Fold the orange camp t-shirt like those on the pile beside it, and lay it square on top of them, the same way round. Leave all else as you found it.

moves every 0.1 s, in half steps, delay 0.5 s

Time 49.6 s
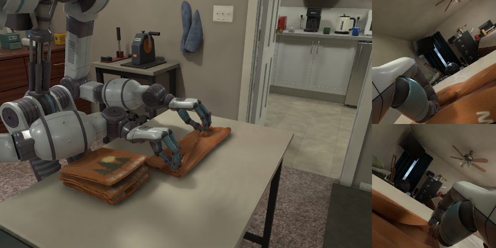C522 R488623455553578467566437459000t520553651i528568654m505565653e343594421 L514621524558578476428562529000t520448651i524429655m506433653e364600599

Rt503527487 L500500500
hold
hold
R502498499 L503494498
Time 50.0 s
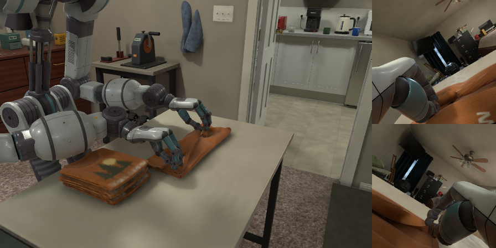C522 R488623455553578467566437459000t523554651i536565654m506565653e343594421 L514621524558578476428562530000t520448651i524429655m506433653e364600599

R503496498 L507486495501500502500
R505492497 L511480495502502503500
R507492495501500502500 L513478494501502504500
R508490494 L517478493501502504500
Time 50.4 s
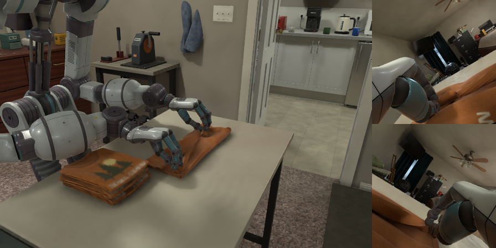C522 R488623455553578467566437459000t523554651i536566654m506565653e343594421 L514621524558578476428562530000t521448651i525429655m506433653e364600599

R509490496501500502500 L518476490502502506500e546506522
R511490495501500502500 L523476487503502505500e560506531
R514490493501500502500 L529476485503502505500e564506522
R518488490501500502500 L534478482502500506500e560508500
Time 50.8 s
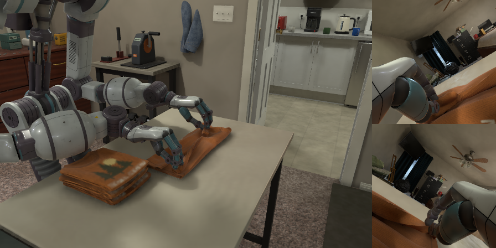C522 R488622455553578467566437459000t523554651i536566654m506565653e344594420 L516618523557579477427561531000t521448651i525429655m506433653e366601600

R518492488502500503500 L536480478502500506500
R516498489 L533488477502500506500
R516500489e516498491 L531492481
R512500492 L524502486
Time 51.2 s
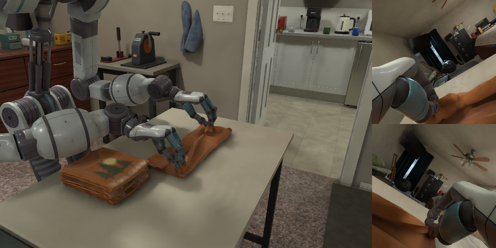C522 R490620454552579468567439458000t523555651i536566654m506565653e345594420 L519614521553581477425558532000t521448651i525429655m506433653e375602604

R508504494 L516510491499500498500
R503508498499500498500 L505518497499500496500e497500499
R500508500 L497522499498500494500e490496510
R497510502499500498500 L491526504498500494500e484494516
